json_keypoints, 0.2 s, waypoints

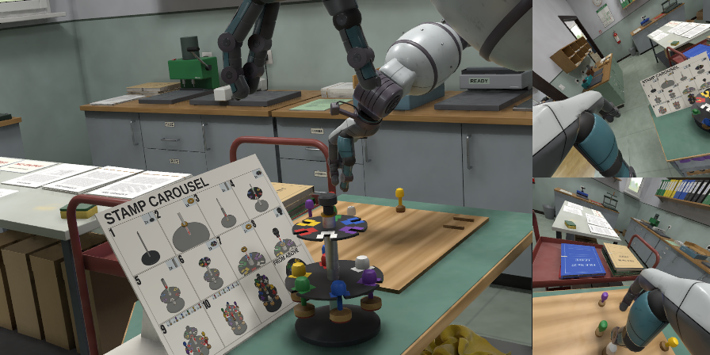R 744 -260 128, 14 11 -98, 61 -80 0, 20, tips 22 30 153, 22 86 155, 9 54 92. L 510 605 490, 0 0 -100, -100 0 0, 119, tips 21 14 152, 30 -130 154, 6 -130 154. Base. Camera 241 1377 590, 38 -89 -25, -93 -37 -10
{"right": {"points": [726.6, -272.9, 245.8, 731.4, -244.0, 127.7, 755.7, -276.0, 127.7], "thumb": [21.8, 29.7, 153.3], "index": [22.5, 86.1, 154.6], "middle": [9.0, 54.3, 92.4]}, "left": {"points": [510.2, 604.7, 609.6, 440.4, 604.8, 489.7, 579.4, 604.7, 489.4], "thumb": [21.4, 13.5, 151.9], "index": [29.9, -129.6, 153.6], "middle": [5.8, -130.1, 154.5]}, "base": [0.0, 0.0, 0.000]}

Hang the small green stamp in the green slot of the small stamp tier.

{"right": {"points": [738.5, -263.5, 210.7, 743.7, -234.8, 92.6, 767.8, -266.5, 92.7], "thumb": [21.7, 29.2, 153.3], "index": [22.4, 86.0, 154.6], "middle": [8.9, 53.8, 91.8]}, "left": {"points": [511.3, 605.3, 608.7, 441.5, 605.3, 488.9, 580.5, 605.2, 488.5]}, "base": [-0.1, 0.1, 0.000]}
